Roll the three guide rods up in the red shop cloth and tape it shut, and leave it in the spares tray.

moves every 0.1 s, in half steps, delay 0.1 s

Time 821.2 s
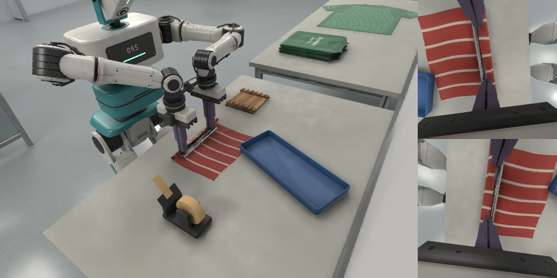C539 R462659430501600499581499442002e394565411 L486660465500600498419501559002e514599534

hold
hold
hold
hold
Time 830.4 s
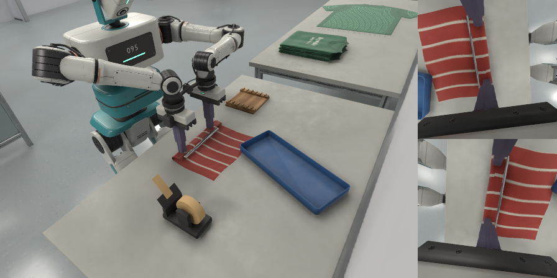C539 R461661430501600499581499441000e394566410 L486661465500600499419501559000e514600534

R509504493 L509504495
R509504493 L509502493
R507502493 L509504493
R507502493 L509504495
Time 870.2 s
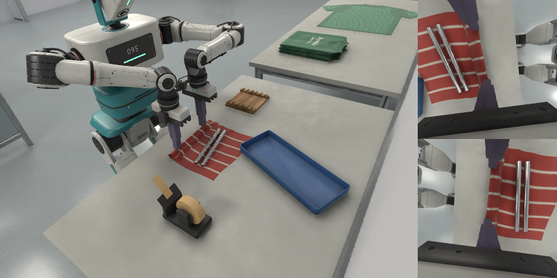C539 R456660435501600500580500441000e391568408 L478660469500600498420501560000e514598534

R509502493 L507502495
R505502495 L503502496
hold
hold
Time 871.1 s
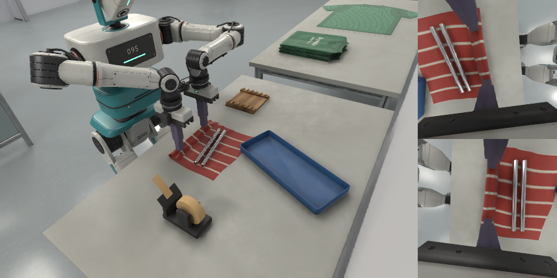C539 R458660433501600499580499441000e393568409 L480660468500600498419501559000e514598534

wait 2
R500502500 L500502500
hold
R500504500 L500504500
hold
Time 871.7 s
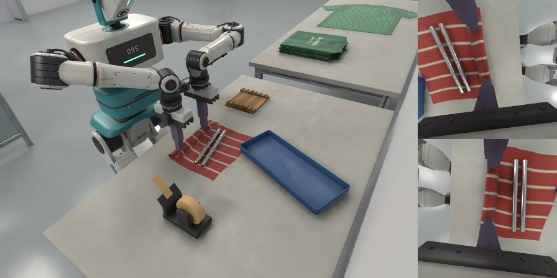C539 R458661433501600499580499441000e393568409 L480661468500600498419501559000e514598534

R498504502 L500504502
R496504502 L498504502
R495504505 L496504502
R493504505 L497502504
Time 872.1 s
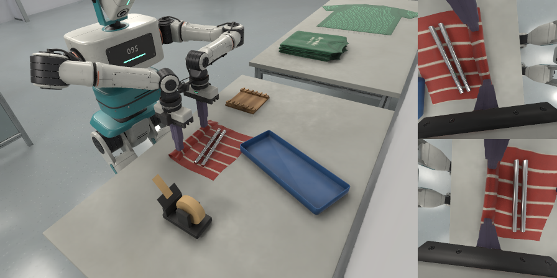C539 R458661434501600499580499441000e393568409 L479661468500600498419501559000e514598534

R493502505 L495502505
R493502505 L495502505
R493502505 L495502505
R493502505 L495502505
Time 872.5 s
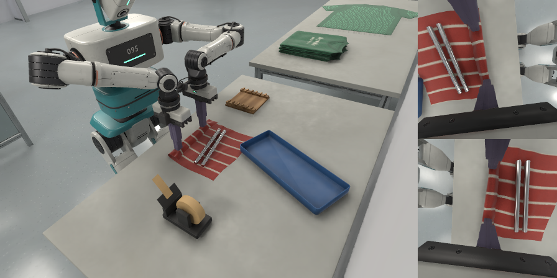C539 R457661435501600499580499441000e392568408 L478661469500600498419501559000e514598534

R493502505 L495502505
R493502505 L495504505
R491502507 L495502505502500500500
R491502507 L497502504
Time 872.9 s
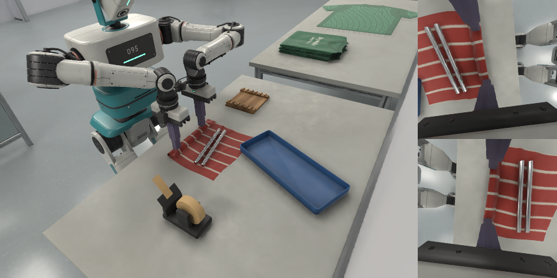C539 R455661436501600499580499441000e391568408 L477661470500600498419501559000e514598534

R493504505 L496502502
R495502505 L495502505
R495502505
R494502503 L498502502
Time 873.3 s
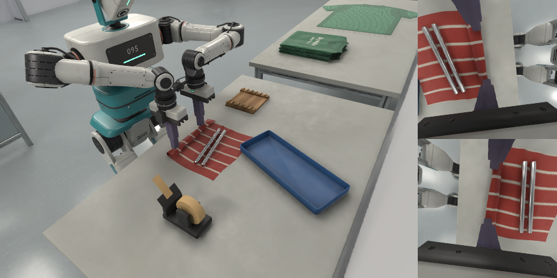C539 R453661437501600499580499441000e390567408 L476661470500600499419501559000e514598534

hold
hold
hold
hold
hold
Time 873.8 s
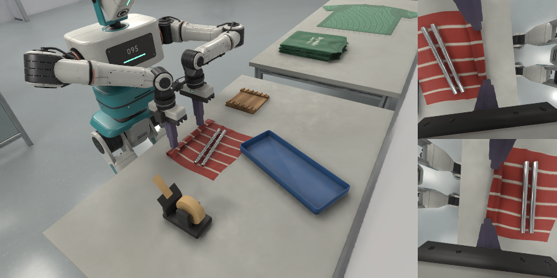C539 R453661438501600499580499441000e390567408 L476661471500600499419501559000e514598534

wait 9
R500500500
R500496500 L498498500
R502492500 L500494500
R502488500 L502490500
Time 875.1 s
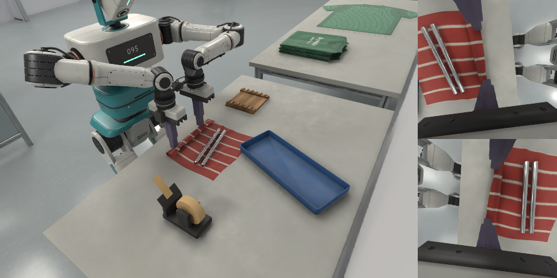C539 R453660438501600499580499441000e390567408 L475661471500600499419501559000e514598534

R507490495 L506488497
R517492488 L511490493
R532496480 L522494483
R543496472 L531498478
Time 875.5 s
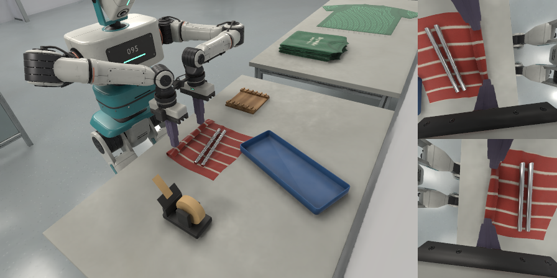C539 R454658436501600499580499441000e390566408 L477659470500600499419501559000e514597534

R546498468 L539498473
R548500466 L543498470
R552500465 L544498468498500498500
R554500467500500498500 L544500468
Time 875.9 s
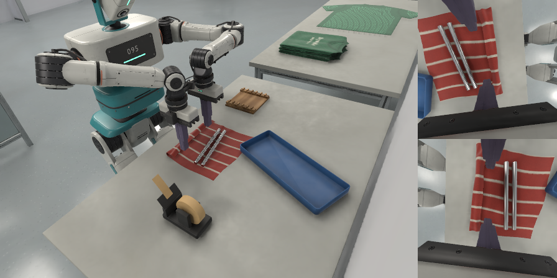C539 R464658430500600500580500441000e396570410 L485658464500600499419500559000e514597533

R552500467 L544502468
R550502465 L544502468
R548502464 L544502468
R547502462 L543502470
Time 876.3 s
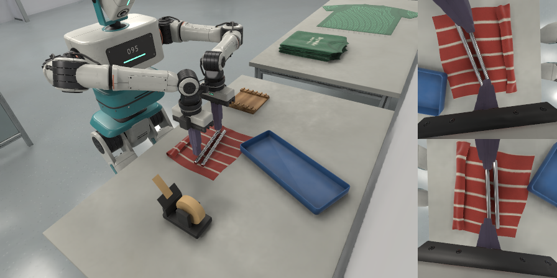C539 R476658422500600500580500441000e403574413 L494658457500600499419501559000e512597530

R542504468 L535504477
R533504478 L524504483
R521506487 L513508492
R511510493 L504510498
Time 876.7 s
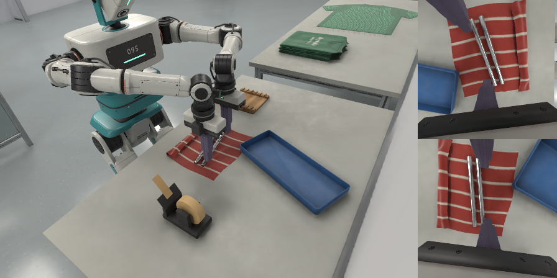C539 R485659416500600500580500441000e411579417 L502659452500600499419501559000e511597526

R506514497 L502514500
R500514500 L500514500
R498514500 L500514500
R500514498 L500512500
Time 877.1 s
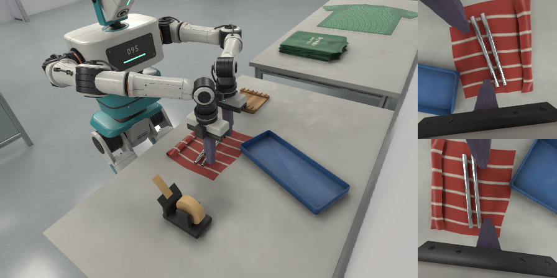C539 R486661415501600500580499441000e412581418 L503662452501600498419501559000e511598526

R500512498 L500510500
R500508500 L500508500
hold
hold
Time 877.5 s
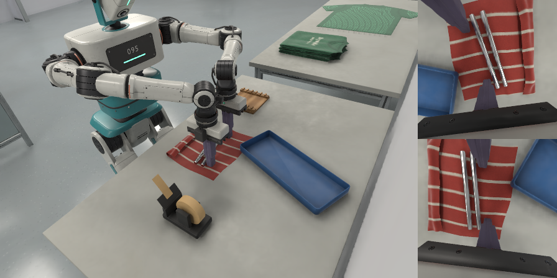C539 R486664415501600500580499441000e412583418 L503664452501600498419502559000e511599526

R500500500
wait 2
R498500500
R496500502
R493500505
R491500505
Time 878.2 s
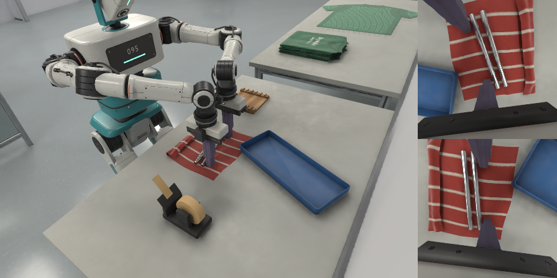C539 R485664415501600499580499441000e411582417 L503664452501600498419502559000e511599526

R491500507
R493502507
R493502507
R491502507
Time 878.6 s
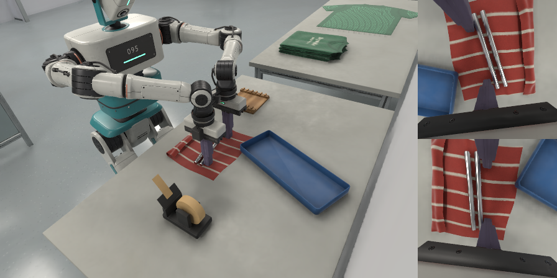C539 R484664416501600499580499441000e410581416 L503664452501600498419502559000e511599526

R491500507
R493500505
R493500505
R491500507
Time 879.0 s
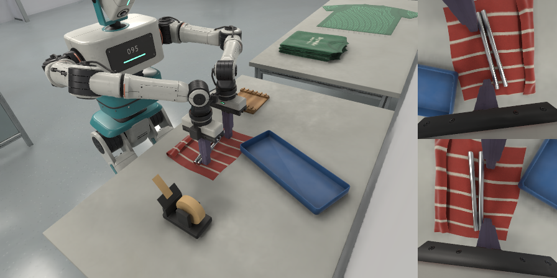C539 R482664418501600499580499441000e409580415 L503664452501600498419502559000e511599526

R491500507
R493500507
R491500507 L498500500
R491500507 L494500503
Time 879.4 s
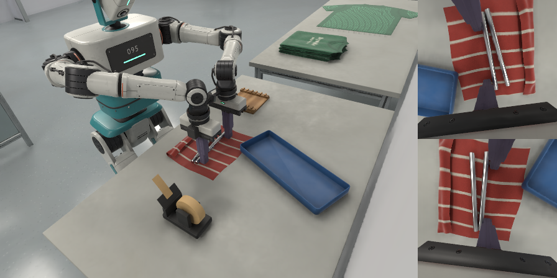C539 R480664419501600499580499441000e407579414 L503664452501600498419502559000e511599526

R491500507 L493500505
R491500505 L491500507
R491500505 L491500507
R491500507 L491500507
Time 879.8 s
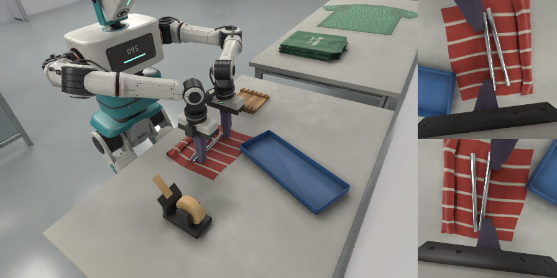C539 R478664421501600499580499441000e406578413 L501664453501600498419502559000e511599527

R491500507 L491500507
R493500507 L491500505
R493500507 L491500505
R491500507 L493500507
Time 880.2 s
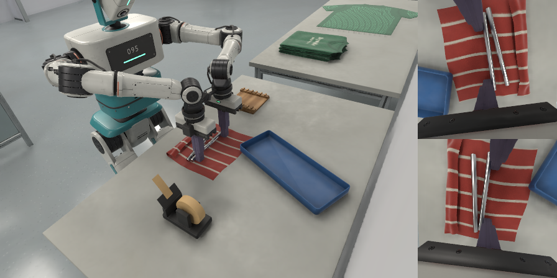C539 R476664422501600499580499441000e404577413 L499664454501600498419502559000e511599528

R491500507 L493500507
R491500507 L491502507
R491500505 L491502507
R491500505 L493500507
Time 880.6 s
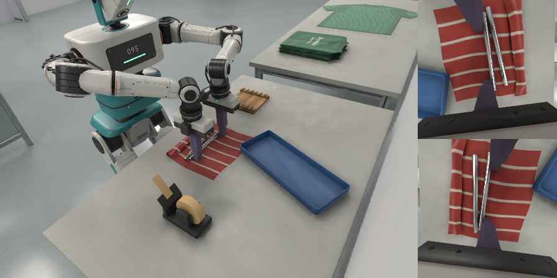C539 R474664424501600499580499441000e403577412 L497664456501600498419502559000e512600529

R493500505 L493500507
R493500507 L493500505
R493500507 L491500505
R493500507 L491500507
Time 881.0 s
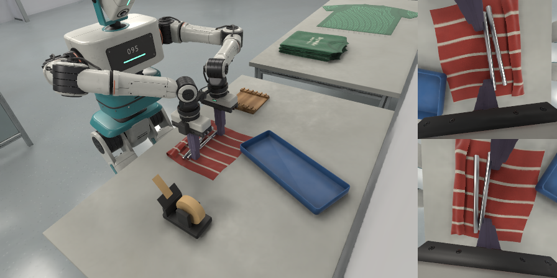C539 R472664425501600499580499441000e402576411 L495664457501600498419502559000e512600530

R491500507 L491500507
R491500505 L491500505
R493500505 L491500505
R491500507 L491500505
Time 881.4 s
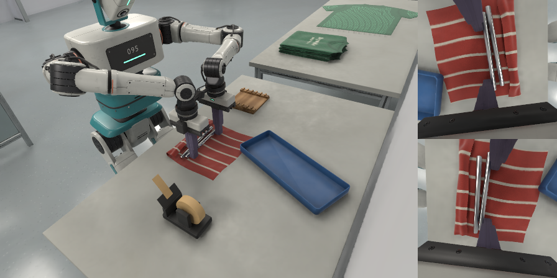C539 R471664426501600499580499441000e401575411 L493664459501600498419502559000e513600531

R491500507 L493500507
R491500505 L493500507
R493500505e496492501 L493500507
R495500505 L493500505
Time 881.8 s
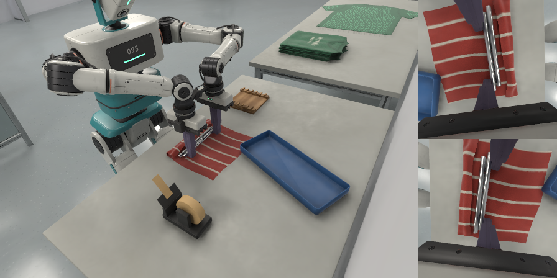C539 R469664427501600499580499441000e400574410 L492664460501600498419502559000e513600531

R495498505 L495500505
hold
R496500502 L498500502
hold
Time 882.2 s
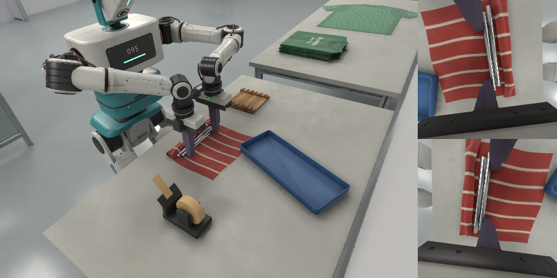C539 R468664428501600499580499441000e399573410 L491664461501600498419502559000e513600532

hold
hold
hold
R500498500 L500498500
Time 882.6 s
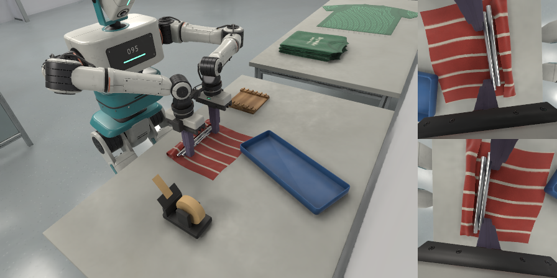C539 R468664428501600500580499441000e399573410 L491664461501600498419502559000e513600532

R502494500 L500494500
R502490498 L502488498
R502486498 L504486498
R502486498 L504486498
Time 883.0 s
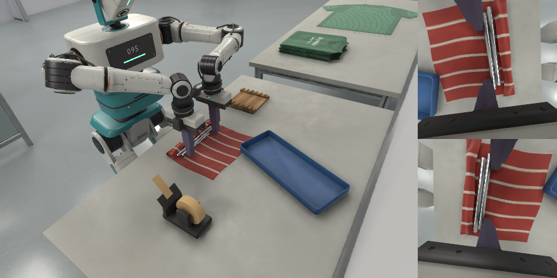C539 R468662428501600499580499441000e399573410 L491663461501600498419502559000e513599532

R502486500 L502486500
R500486502 L498486500
R494488503 L494488503
R485492508 L487492508
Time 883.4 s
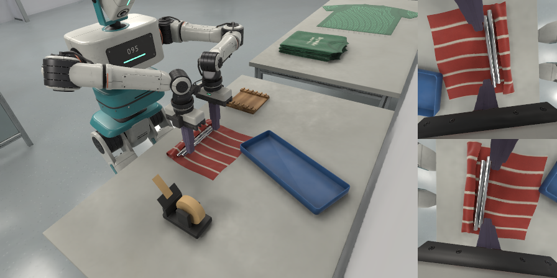C539 R468659428501600500580499441000e398571411 L491660461501600498419502559000e513598532

R477496513 L479494513
R470498518 L472498516
R464500519 L468500518
R464500521 L466500520
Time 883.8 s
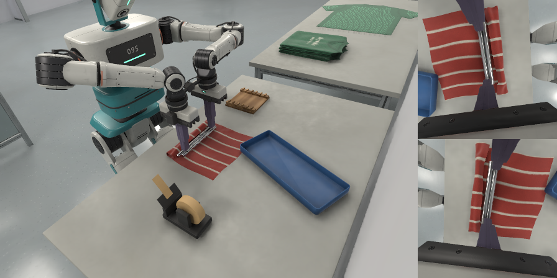C539 R463658431501600499580499441000e395569410 L486659463501600498419502559000e513597533

R467500522502500502500 L466500520
R470502518 L470502518500502502500
R476504515 L477504513
R485506508 L485506510
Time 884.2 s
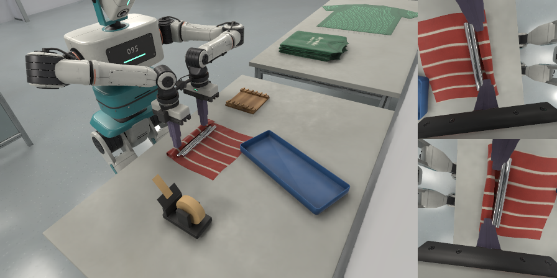C539 R455659436501600500580499441000e390567408 L479659468500600498420502560000e514598534

R492508503 L493508505
R498508502 L496508502
R500506502 L498506500
L500504500
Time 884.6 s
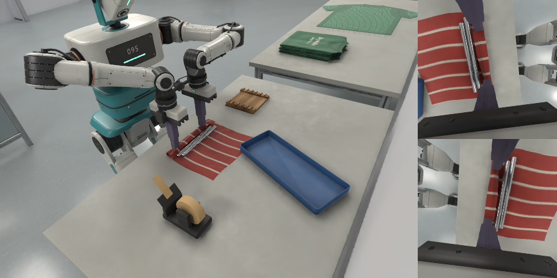C539 R454660436501600500580500441000e390568408 L478660469500600498420501560000e514599534

hold
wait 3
R500502500
L500502500
R500504500 L500504500
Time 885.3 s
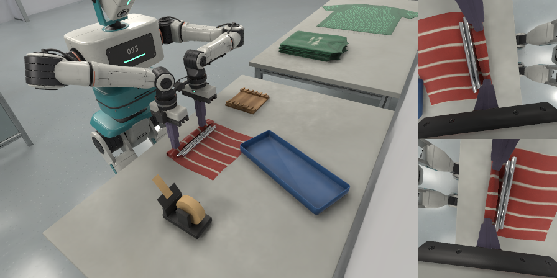C539 R454660436501600500580500441000e390568408 L478661468500600498420501560000e514599534

hold
R498504502 L498502502
R494504503 L496504502
R493502505 L495504505
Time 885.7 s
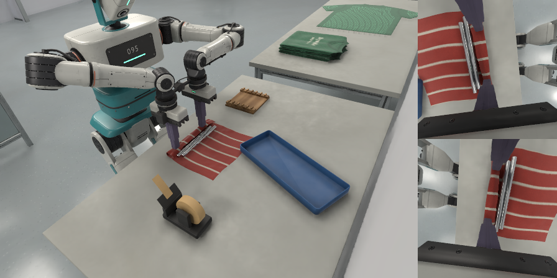C539 R454661437501600500580500441000e390568408 L477661469500600498420501560000e514599534

R493502505 L493504505
R493502505 L495504505
R493502505 L495504505
R493502505 L493502507
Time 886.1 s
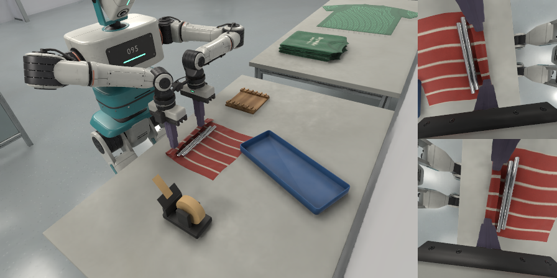C539 R453661438501600500580499441000e390568407 L476661469500600498420501560000e514599534

R493502505 L493502507
R493502505 L493504505
R495502505 L495502505
R496500502 L497502504
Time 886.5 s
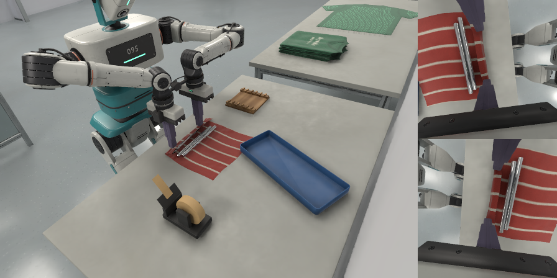C539 R451661439501600500580500441000e389567407 L475661471500600498420501560000e514599534

R498500502 L498502502
hold
hold
R500500500
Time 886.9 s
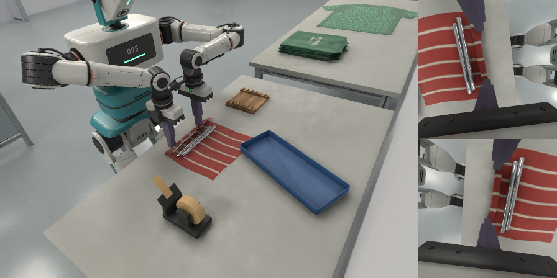C539 R450661439501600500580500441000e389567407 L474661471500600498420501560000e514599534

hold
hold
R500498500 L500500500
R500494500 L498498500
R500492500 L498494500
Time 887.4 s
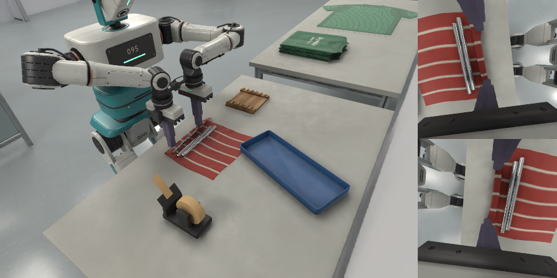C539 R450661439501600500580500441000e389567407 L474661471500600498420501560000e514599534

R500490498 L500490500
R500490498 L500490500
R502492498500500500514 L502492500500500500514
R505494495500500500513 L506494497500500500512
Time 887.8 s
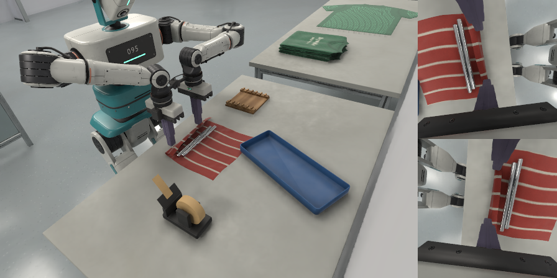C539 R450659439501600500581500441000e388566407 L474659471500600498420501560000e514599534

R509496493500500500534 L511496493500500500533
R513498490 L513498490
R515500490500500500540 L515498490500498500540
R515500490498500500540 L515498490
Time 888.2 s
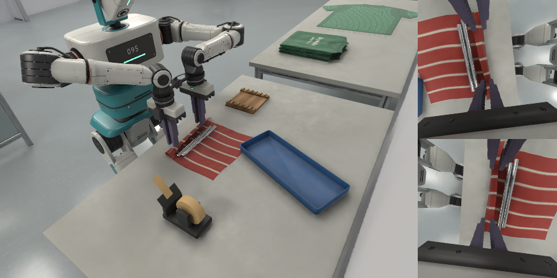C539 R453658437501600500581500441026e388567407 L476658470500600498420501560016e514598534

R515498488498500500540 L515500490500500500540
R515498488500500500523 L515500490500500498527
R513498490500500500512 L515500490500500498519
R509500493 L511500493
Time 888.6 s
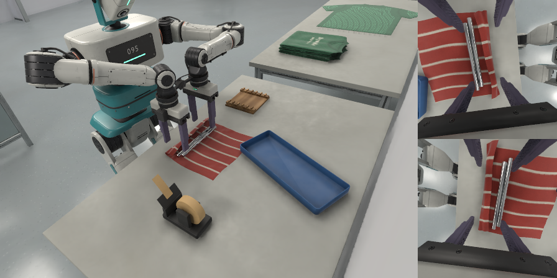C539 R456658435500600500580500441088e391567408 L480658467501600498420502559086e514598534

R506500497 L507500495
hold
hold
hold
R500502498 L500504502
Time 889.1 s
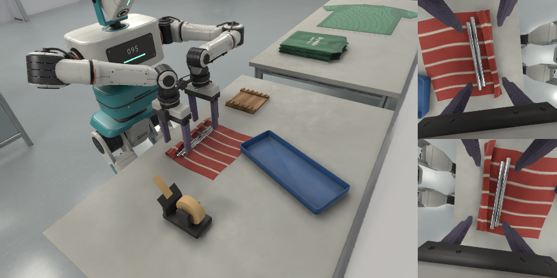C539 R457658434500600500581500441088e391568408 L481658466501600498420502559086e514598533

R500506498 L500506502
R500510500 L500510500
R500512500 L502512500
R500514500500500498500 L500514500500500502500
